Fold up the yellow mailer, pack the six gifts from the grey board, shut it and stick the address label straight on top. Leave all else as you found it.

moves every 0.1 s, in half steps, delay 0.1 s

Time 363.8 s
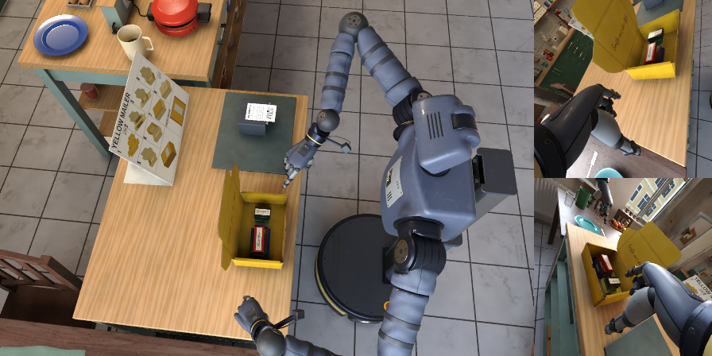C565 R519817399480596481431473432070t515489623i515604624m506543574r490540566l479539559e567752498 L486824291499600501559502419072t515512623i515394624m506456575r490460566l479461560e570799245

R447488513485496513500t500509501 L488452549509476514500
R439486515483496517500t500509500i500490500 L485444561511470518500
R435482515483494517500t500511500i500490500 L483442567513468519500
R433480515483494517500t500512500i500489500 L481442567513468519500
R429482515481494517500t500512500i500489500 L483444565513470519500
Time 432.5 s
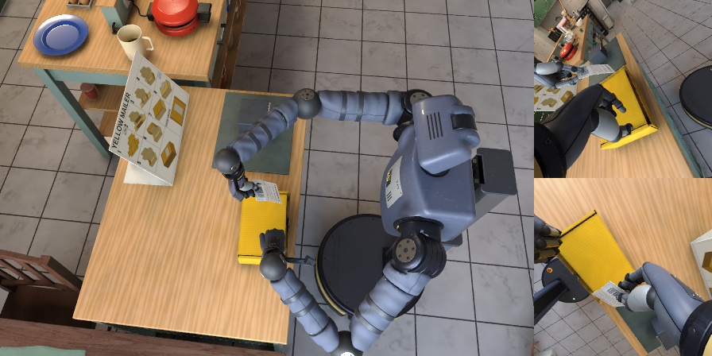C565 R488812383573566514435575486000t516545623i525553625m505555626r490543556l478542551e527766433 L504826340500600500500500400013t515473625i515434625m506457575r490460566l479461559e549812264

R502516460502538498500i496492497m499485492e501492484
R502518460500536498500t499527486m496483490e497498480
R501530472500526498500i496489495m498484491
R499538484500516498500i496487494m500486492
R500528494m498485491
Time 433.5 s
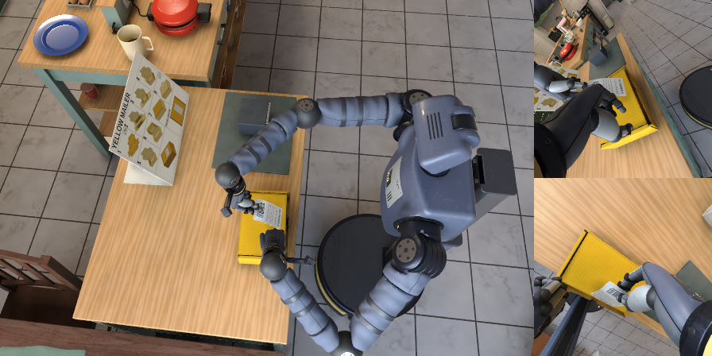C565 R489821372576564492436577507000t514545623i525554625m506554625r490543556l478542551e527769429 L504826340500600500500500400013t515473625i515434625m506457575r490460566l479461559e549812264

Rt503526486m499486492
R498500502
Ri496487494m502488493
R500500500m504492496
Rt504526487i496486494m502488494
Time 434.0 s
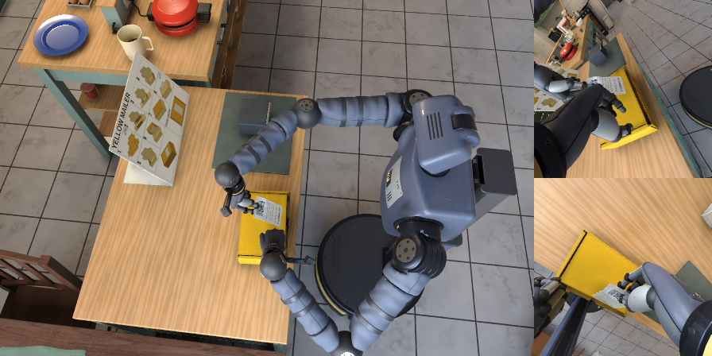C565 R488821372576564492436576507000t514545623i524554625m505555625r490543556l478542551e527769429 L504826340500600500500500400013t515473625i515434625m506457575r490460566l479461559e549812264

Rm499484491
R500502496500496500500
R500510490500490500500
R498518490500488500500t502525487i497485493m497482489
R496524494
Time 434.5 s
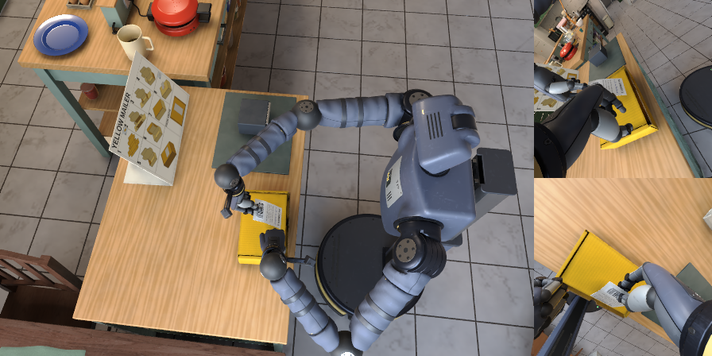C565 R488822371576564495436577504000t515545623i524554625m509554625r490543556l478542551e527770426 L504826340500600500500500400013t515473625i515434625m506457575r490460566l479461559e549812264

R494526498 L500502510
R492526502t505526487i495489495m500485491 L499504530
R490526502500500502500 L498506548
R488526503500500504500i496488495m502487493 L499506556
R490526500500500504500t507526487i497485493m504491496 L501508562
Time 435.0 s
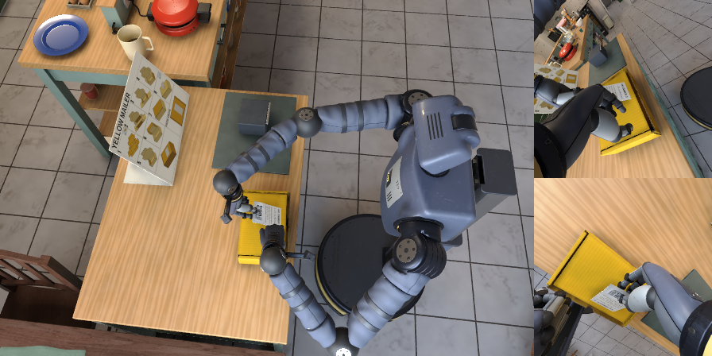C565 R486829371576565497435576503000t512544623i523554625m501553624r490543556l478542551e527774423 L504827347500600500500500400013t515473625i515434625m506457575r490460566l479461559e545814270

R492528500500500506500m503489495 L501508564
R492526500500500508500i495486494m501485492 L501508564
R492524500501500512500 L501508566
R494518500500500510500 L501508560
R498510500i497484492m501485491 L500506550
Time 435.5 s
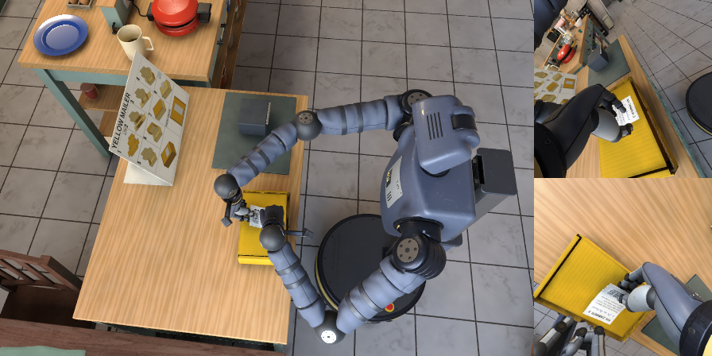C565 R483836371571570497430571503000t513545623i523554625m504554626r490543556l478542551e528776424 L504829364501600500500500400013t515473625i515434625m506457575r490460566l479461559e538817283

L500504534
Rt506526487i495487494m500485491
Ri492490495m497484489
hold
Rt506527487i495486494m500486491
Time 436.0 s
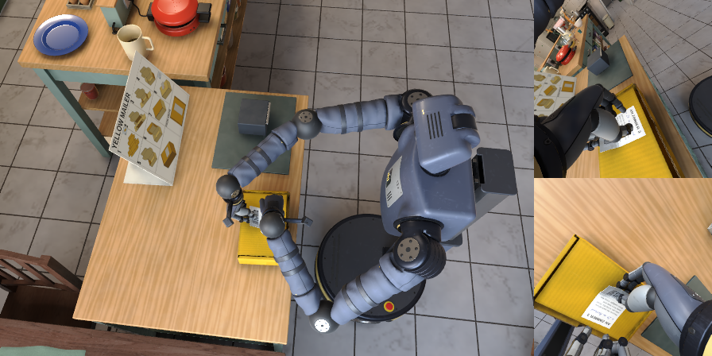C565 R483836371570571497429570503000t514544623i525553625m505553625r490543556l478542551e528776424 L504830370500600500500500400013t515473625i515434625m506457575r490460566l479461559e537818286

Ri496485493 L500508502
R500502504500504500500 L500520502
R500502506t509527487i497485493m503489494 L498528502
L498530502
R500502504500502498500i500483492 L498528502
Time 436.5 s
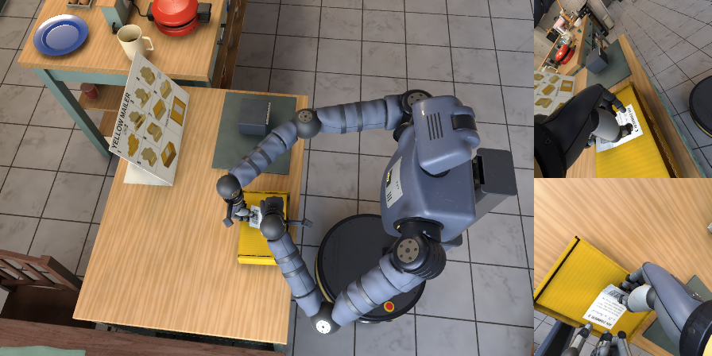C565 R483837371570571496429570504000t512543624i519552625m502553625r490543556l478542551e527776425 L504834370500600500500500400013t515473625i515434625m506457575r490460566l479461559e538819286

Ri502482491m502488493 L498528500
L500522500
Rt505528486i498485493m501487492
Rt503528486i496488494 L500508498t500499500
hold
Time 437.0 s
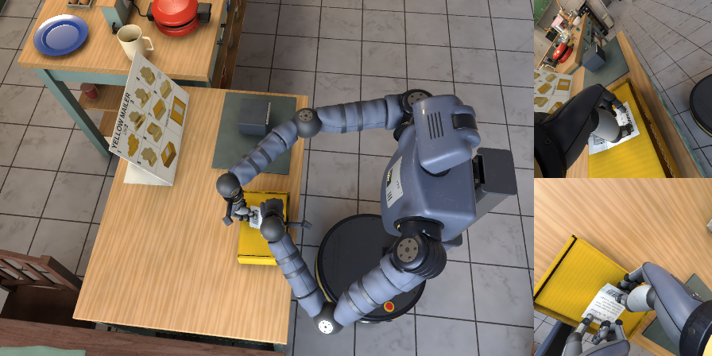C565 R483836372570571495429570505000t516543624i524552625m505552624r490543556l478542551e528776425 L504838370500600500500500400014t514474624i515434625m506457575r490460566l479461559e540821285

hold
R504498498t501515494i499493497m500493496 L486508501t501499500
R506496496t500499500i500499500m499500500 L474508501i500500501
R510494498t500498500i500501500m500501500e496488508 L466508502t498498500
R510492498t500499500 L466508502t498494499i500503499m500500498r500500499l500500499
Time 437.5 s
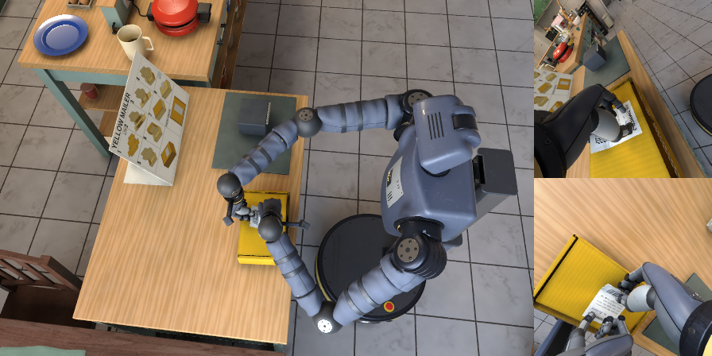C565 R484836371570571495429570505000t516541624i524552625m506554625r490543556l478542551e527775426 L501838371500600500500500400012t517472624i516435625m506457575r490460566l479461559e538820287

Rt500500499i500502500m500501500 L476508499t499493498i500505498m500500497r500500497l501500497
R502498498t500499500i500503500m500502500 Lt499497499i500503499m500500497
Rt499487500i500512500m500511500r500499502l500500502 Lt498500500i500500501m500500497r500500497l500500498
Rt498484500i501514500m500513499r500498506l501498505 Lt497506502i499494502m500500502r500500502l499500502
Rt497482501i500513501m500511500r500499504l500499503 Lt496507502i499493502m500500502r500500502
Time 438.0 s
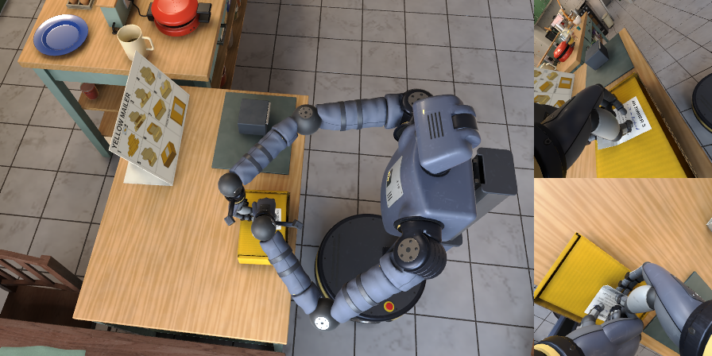C565 R485835371570571495429571505006t517541623i523560625m506562625r490542557l478542552e527775427 L498838371500600500499500400005t517468623i516440624m507457571r490460563l480461556e537819288

Rt497480502m500506501r501497504l501498505 Li499493501l498501503
Rt497479502i500498500m501507502r501498504 Lt498504500i499495500m500500501r499500502l498500504
R500500498500500502500t498485503r500500505l501499504 Li500499500
R490498498501500514500t499495503i500499500m500504502 L492512496t500500499i500501500l498500504
R480496499501498526500t500500501i499499499m500502501r500501500l500500499 Lt501498500i500502500l498500504
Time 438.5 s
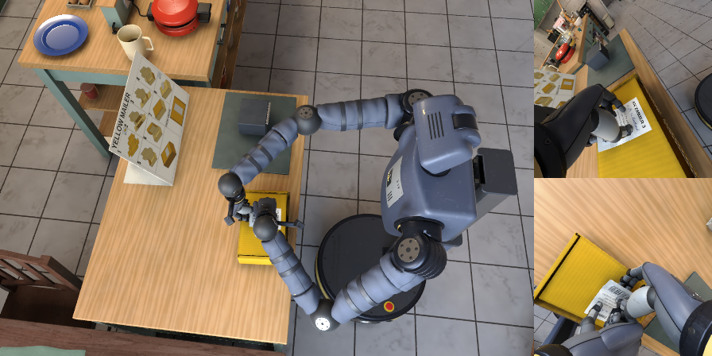C565 R485835371570571495429570505012t515537621i524566625m506561623r490540564l479539558e527775427 L498838371498600501499501400016t514475625i515432626m507457574r490460566l480461558e538820287

R472494501502498532500t501504499i499498499m500500501r500500497l501500497
R468492502502500534500t500490502i500498500m500501501r500500501l500500501 Lt502498500i500502500
R468486504502502534500i501499501m500503501l500500502 Ll500500499
R470478503502502532500t499492502 Ll501500498
R474472503503500528500
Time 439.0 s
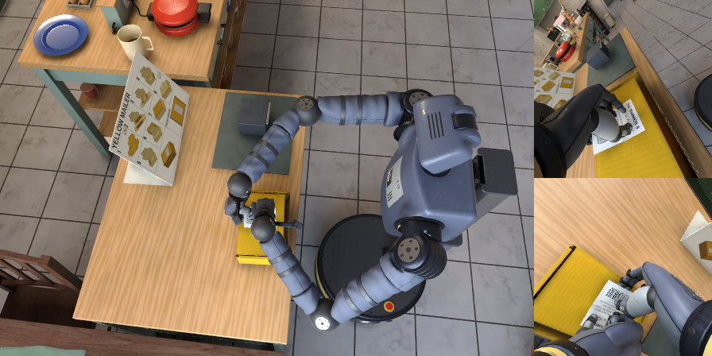C565 R477834371546589497412546506019t515529624i524565625m506563625r490540566l479539559e527770435 L497838371499600501500501400011t515472624i515435625m507457574r490460567l478461562e537819288

R480472501503500524500m501503500 Lt501501500i500499500
R486480501501500514500 Li500498500l501500499
Rm500501500
Lt501502501
Rm500499500 Li500498501
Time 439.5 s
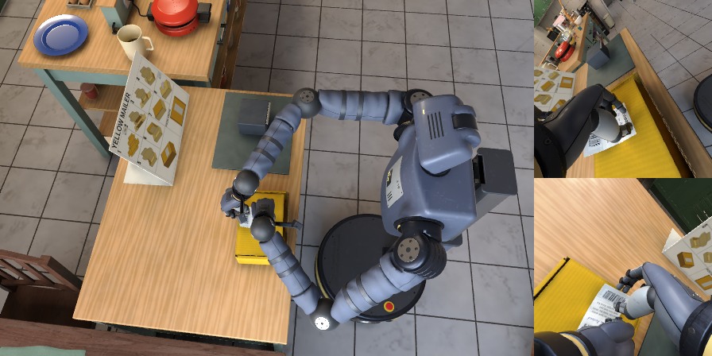C565 R474829371534594498406534506021t515529624i524564625m507566625r490540566l479539560e527767437 L497838371500600501500501400011t515471624i515435625m507457574r490460567l479461560e537819288

R498500500i500501500
R494506500500494490500 Lt500503501i500497501
R492512500499490478500t500499500i500501500m500501500
R492516498501490474500i500501500 Lt500504501
R494516496501490472500e501528446
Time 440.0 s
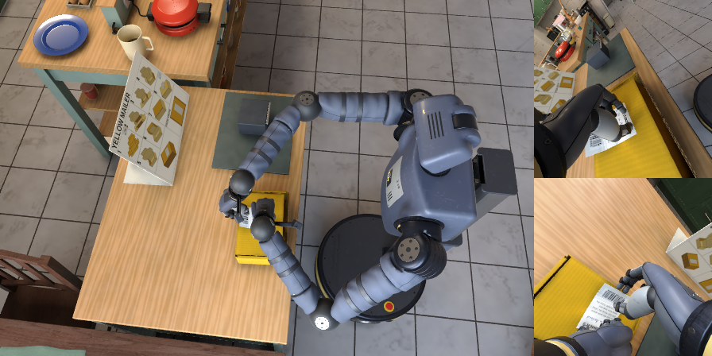C565 R473831372544590499410544502022t515528624i524565625m507565625r490540566l479539560e527770431 L497838371500600500500500400011t516471624i516435625m507457574r490460567l479461560e537819288

R502514498501494472500 Li499496501
R508512500501498472500
R512506499499500476500
R512504499499500480500t500505500i500496500m500496500 Lt500505500i499495500
R504504502501500486500i500495500m500495500 Lt499505500
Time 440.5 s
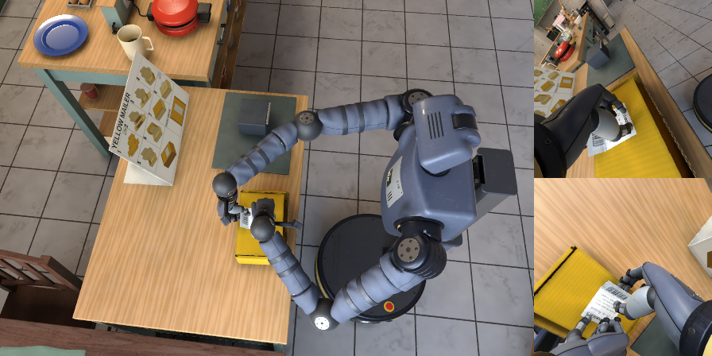C565 R475833371563578501422563498023t515528624i524566625m507566625r490540566l479539560e528774420 L497838371500600500500500400011t515471624i515435625m507457574r490460567l479461560e537819288

R496504500502500492500t500505500i500495500m500495500
R492506500t500505500i500495500m500495500 Lt499505501
R492508500t500505500i500495500m500495500
R494506502t500505500i500495500m500495500 Li499496501
Rt500505500i500495500m500494500
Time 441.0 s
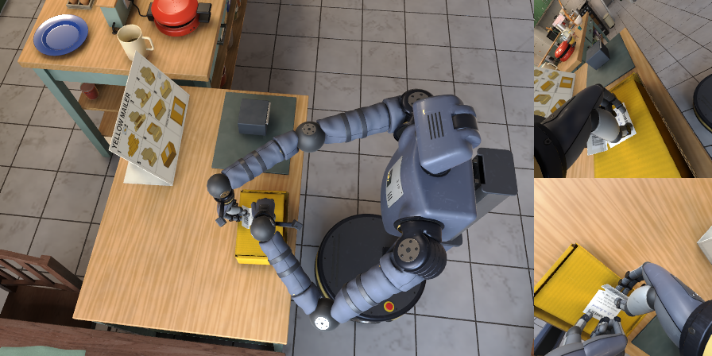C565 R475834371568573501427568499006t515536625i524557626m507557626r490540566l479539560e529775411 L497838371500600500500500400013t515472624i515433625m507457574r490460567l479461560e537819288

Rt500505500i500494500m500494500
R498502500t500502500i500497500m500499500
Rt501513495i498495497m499494496r500500499l500500499 Li499496501
R498504498t503524489i497490495m498489493r500500497l501500497
Rt504531484i496486493m498485491
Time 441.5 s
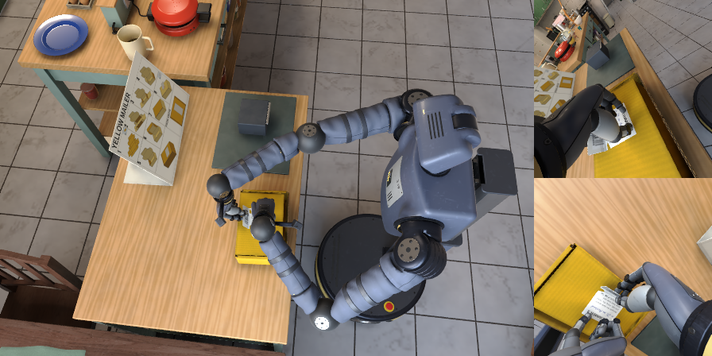C565 R475834372568573501427568499000t515540625i524553626m507553625r490540566l479539559e529775411 L497838371500600500500500400013t515473624i515433625m507457574r490460567l479461560e537819288

Rt504528485r500500497l501501497
R500500500i496485493r500500497 Lt500504501
Ri497485493r500500497l500500498 Li500497501
Rr500500497l500500498
Lt500504501
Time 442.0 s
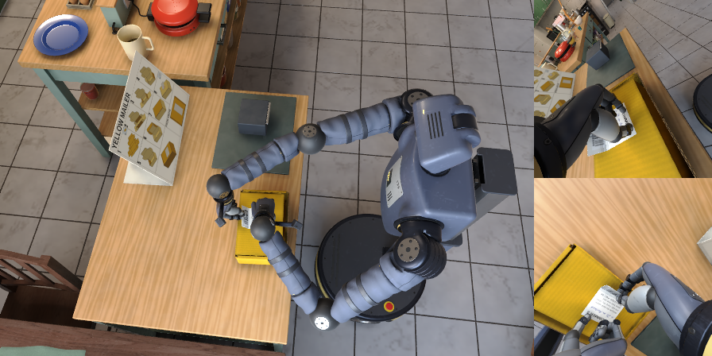C565 R475835372568574501426568499000t515543623i520552625m508553625r490540561l479540555e530775410 L497838371500600500500500400014t515473624i515433625m507457574r490460567l479461560e537819288

Rr500501497l500501498
hold
Lt499503501
Rr499501498l500501498
R502496498500500498500 Li499497501
R504490498500500496500
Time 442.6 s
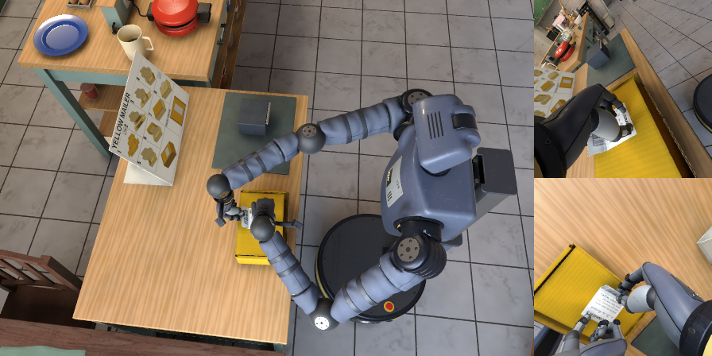C565 R475835372568574501426568499000t515543623i522552625m508553625r490542557l478541551e530775410 L497838371500600500500500400013t515473625i515433626m507457574r490460567l479461560e537819288

R506486498500500496500
R506482498500500494500t502527486m497484491r500501500 Lt499503500
R504482498
hold
hold
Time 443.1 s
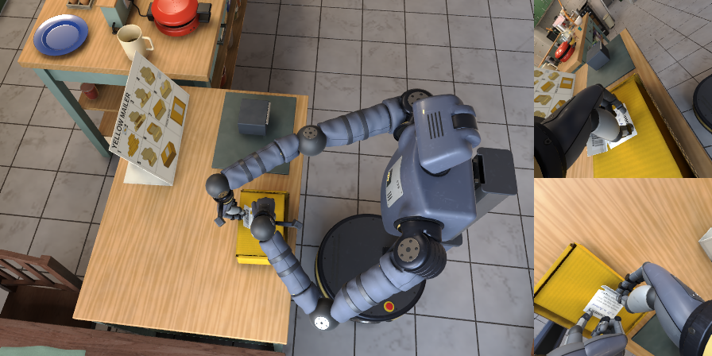C565 R476832371570571501429570499000t515543623i522553625m505554625r490543556l478542551e530774408 L497837371500600501500501400014t516474625i515434626m507457574r490460567l479461560e537819288

Lt498501500i499496500
hold
Lt497501500
Lt497501500
R502500502 Lt497501500
R502506502 Lt497503500i499494500
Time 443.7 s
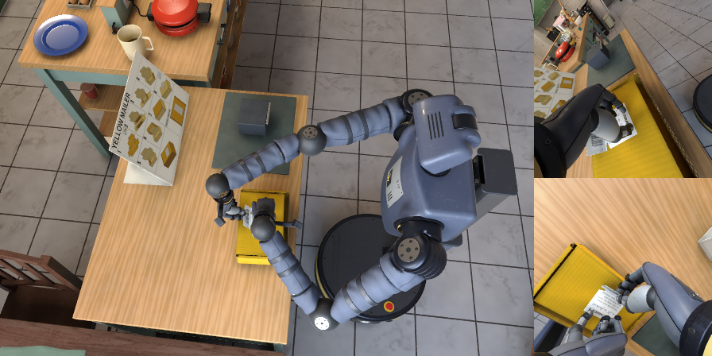C565 R476832371570572501428570499000t514543623i522553625m505554625r490543556l478542551e530774409 L497838371500600501500501400014t516474624i515433625m507457574r490460567l479461560e537819288

R502506502 L498502498500500502500t497504500i499493500
R504504500 L500484498500500506500t497505500i499493500
L500476500501502516500t498514500i499485500
Rt502527486i498487494 L500480502501502526500t501504500i500497500
L500490500501502530500t502508500i501495500
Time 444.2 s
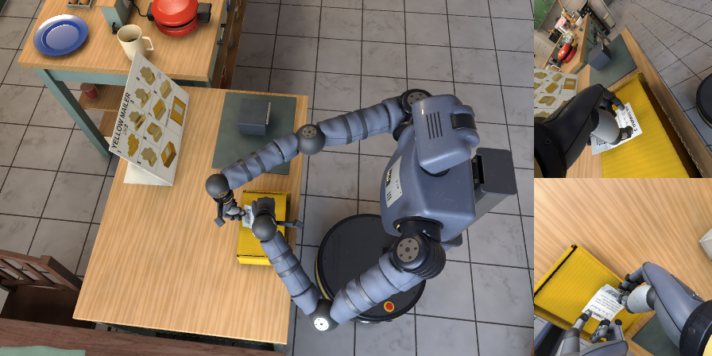C565 R476833371570571501429570499000t514543623i522552625m505552625r490543556l478542551e530775409 L496835371492600501499501400029t513483624i514421625m507457574r490460567l479461560e537818286

L500496498502502532500t502502500i501501500
L498502500502502534500t501510500i501491500
L498510500502502536500t500507500i500496500
L498518500501500528500t500508500i500493500
Rt501527487 L500526500501500516500t500513500i500487500
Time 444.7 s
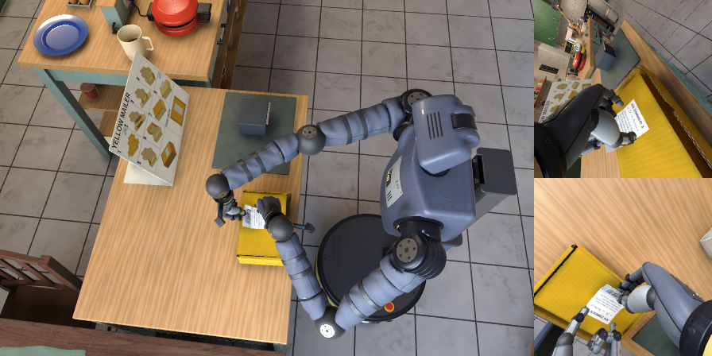C565 R476833371570571501429570499000t514543623i522552625m505552625r490543556l478542551e530775409 L495835371462593503497501400041t515492624i515415625m507457574r490460567l479461560e543821281

L500530500t500518499i500482499
L500528500500500502500
L500520500i500494499
Lt504504500i500498500
Lt506503500
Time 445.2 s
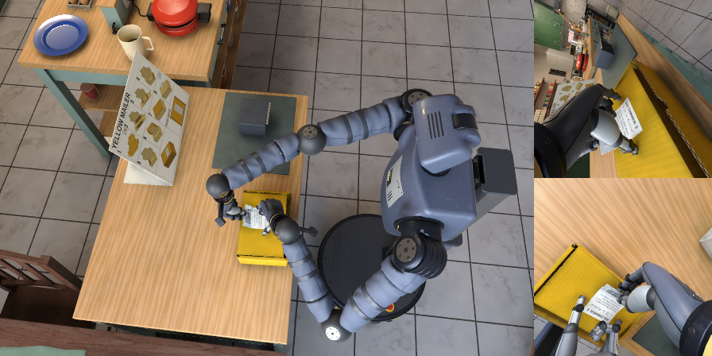C565 R476833371570571501429570499000t514543624i522552625m505552625r490543556l478542551e530775409 L494840371457590503497501400067t510509623i514397624m507457574r490460567l479461560e546823280

L498512496t508503500i502499500
Lt508502500
Lt509502500
R500498500 Lt509501500i502499500
R500492498 Lt510501500
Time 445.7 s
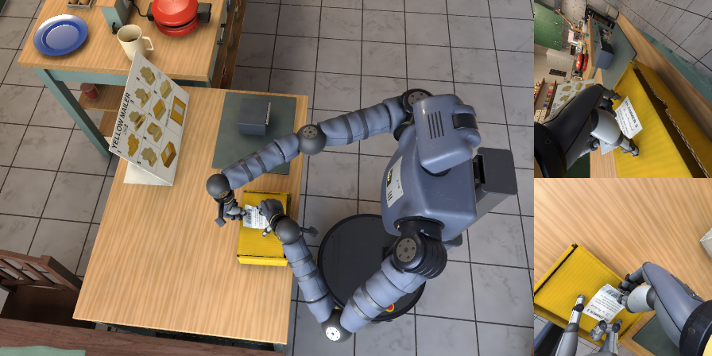C565 R477833371570571501429570499000t514543624i522552625m505552625r490543556l478542551e530775410 L494840371457590503497501400070t511511623i514396624m507457574r490460567l479461560e546823280

R502486498t500527486i498486494m500486492 Lt511501500i502499500
R504484500
R506484500 Lt511501500
R504484498 Lt512500500
R502488498
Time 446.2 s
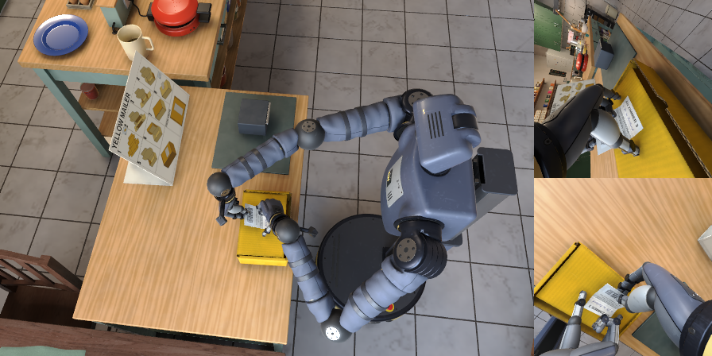C565 R478830371570571501429570499000t514543624i523552625m508552625r490543556l478542551e529773414 L494840371457590502497501400070t512511623i515396624m507457574r490460567l479461560e546823280

R502494498 Lt512500500
Lt512500500
Lt513500500
Lt514499500
Ri498488494m496485491 Lt515498500
Lt515496500
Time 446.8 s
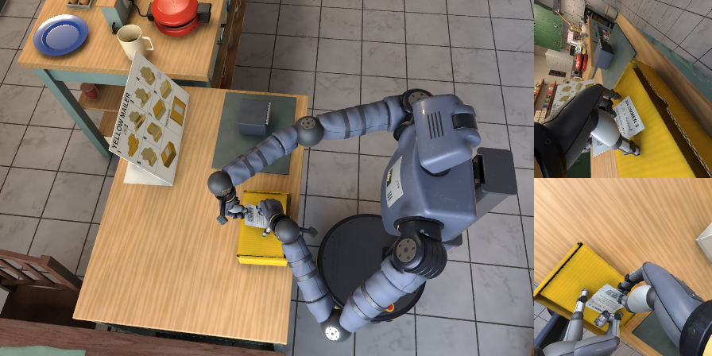C565 R478828371570571501429570499000t514543624i523552625m508552625r490543556l478542551e528773415 L494839371457590502496501400071t514511623i516396624m507457574r490460567l479461560e545823280

Lt514496501
Ri497490496 Lt510496501
Lt507496501i500501500
Lt506496501
R498502500
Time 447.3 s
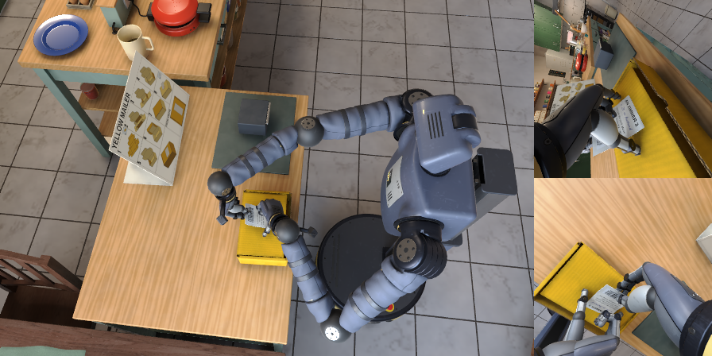C565 R478828371570571501429570499000t514543624i525552625m508552625r490543556l478542551e528773415 L494840371457590502496501400070t514511623i515395624m507457574r490460567l479461560e545823280

R498502500 Lt503496501i501502501
Lt505496501
Rt501527487i496489495 Lt503495501i501503501
Lt506496501
Lt504496501
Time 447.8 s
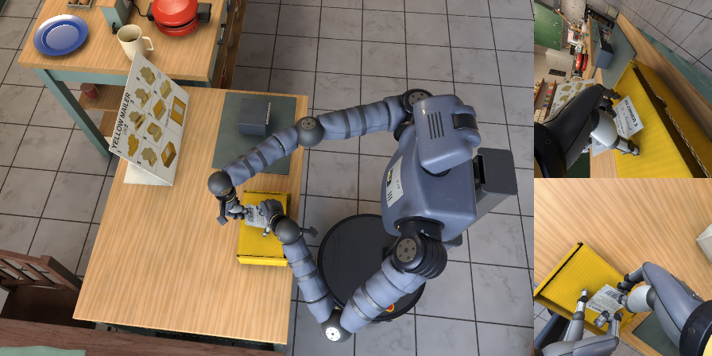C565 R478828371570571501429570499000t514543624i524552625m508552625r490543556l478542551e528773415 L494840371457590502497501400071t512511622i514395624m507457574r490460567l479461560e546823280

Lt507496501i502503501
Ri497488494 Lt506495501
L500510498t504493502i502506502
L502496498t506495502i502505502
L508476496500500496500t504492503i501509503
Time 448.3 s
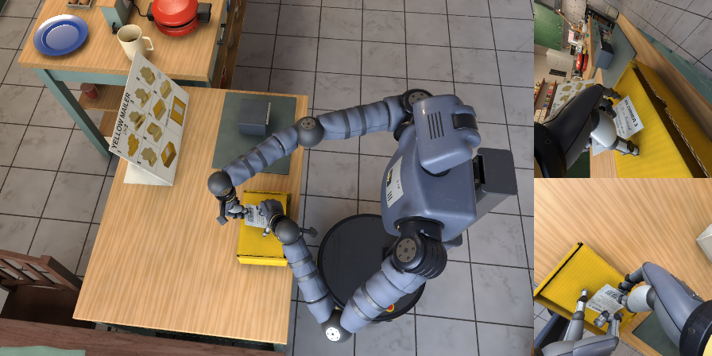C565 R478828371570571501429570499000t514543624i522552625m508552625r490543556l478542551e528773415 L494840371457590503497501400069t512510622i515395624m507457574r490460567l479461560e546823280

Rt502527486i498487494m497484490 L526464495500502490500t502494503i500508502r500500499
L546464494499504482500t499492503i499510502m500500498r500500497l500500498
L555468485499504478500t499485502i500516502m500500497l500500497
R502498500i499486493m499485491 L551470474499502476500t499500499i499501499m500500501r500500501l500500501
R508488500500502498500 L530476453499500474500t500499498i500502498l500500502e505484474
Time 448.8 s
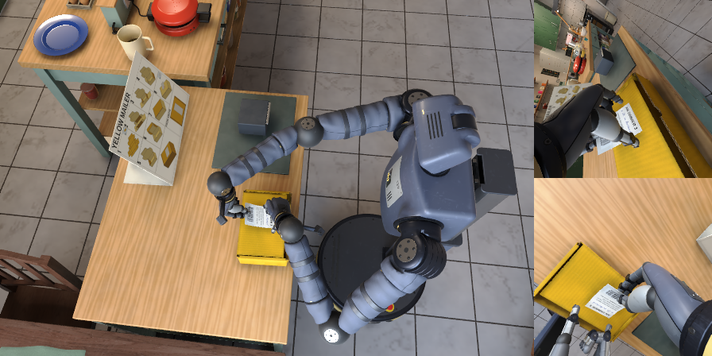C565 R478828371570571501429570499000t513543623i521552625m506552625r490543556l478542551e528773415 L503832369468595503495501400049t515497627i515411628m507456572r490460564l479461558e544820278

R516472499500506496500i498487494 L503480430497498472500t500500498i500500498e510478463
R522468499500508494500i497492496 L490484416497496472500t500494499i500507499
R526472499500508492500 L488486416499496474500t500492499i500510499
R532480500500508490500 L490490424499498476500t500490500i500511500
R532488502500508490500i496490496 L491492438499498480500t500490500i500512500
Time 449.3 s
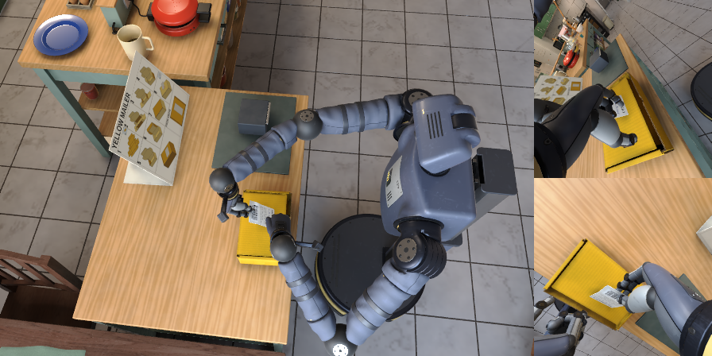C565 R483823371573568498432573502000t513543623i525552624m506552625r490543556l478542551e527771421 L506827351491600501497501400039t515492625i515419625m507457574r490460566l478461560e547813268

R522494503500506494500 L494494464t500490500i500511500
R510498502i497488495 L497498486498500496500t500491500i500505500
Rt504526487i497486494 Lt500491500i500504500
R500500500500500498500 Lt500495499i500507499m500500499r500500499l501500499
Lt500499500i500501500m499500500r501500500l501500500
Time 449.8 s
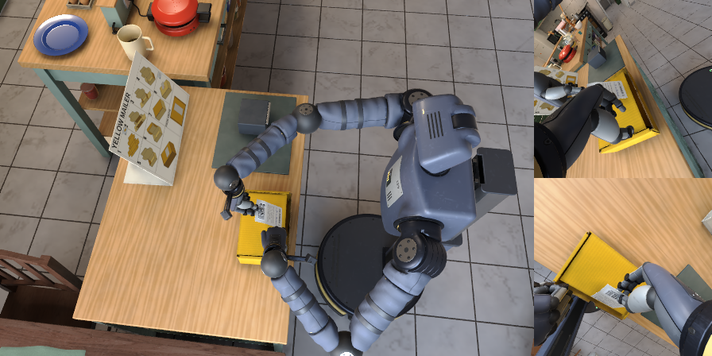C565 R488821371576565494435576505000t513543623i524552625m506552625r490543556l478542551e527771426 L505826342500600500498500400018t515477625i515432625m507457574r490460566l478461560e549810264

Lt500496499i500504499
Lt500500501i500498500m500500501
R498506504496502500500 Lt500496499i500504499m501500500
R496514506492504498500 Lt499500500i500498501r499500500
R494518506492502498500
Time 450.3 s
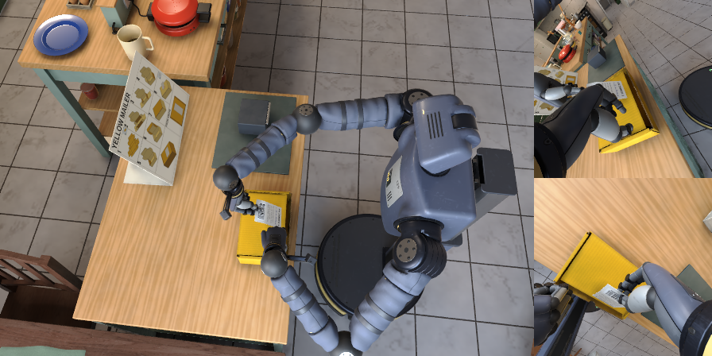C565 R487821371576564492436577504000t513543623i522553625m505552625r490543556l478542551e527772427 L505826342500600500498500400011t515472624i515437625m507457574r491460566l479461560e549810264

R490520502496500498500 L500500502t500502501i500497501m499500500
R488520501 L503502518500500504500t500501500
R488520499 L504504542501502512500t500501500i499498500
R488522501 L503508560501502516500
R490524502 L501510570501502518500t500502500
